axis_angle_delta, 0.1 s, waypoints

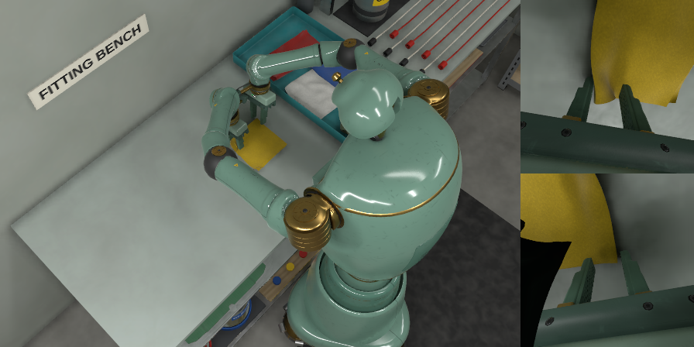R 592 -93 789, -15 19 -97, 99 -1 -15, 35. L 577 31 786, -16 -4 -99, -99 1 16, 34. Base. Camera -161 704 2330, 34 -36 -87, -72 -69 1

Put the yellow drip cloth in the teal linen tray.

right position: 0.5 -0.1 0.1; rotation: -0.13 -0.99 0.00 1.8; gripper: 4.1
left position: 0.6 0.0 -0.1; rotation: -0.01 -0.98 0.18 1.8; gripper: 4.0
base: 0.0 0.0 0.0
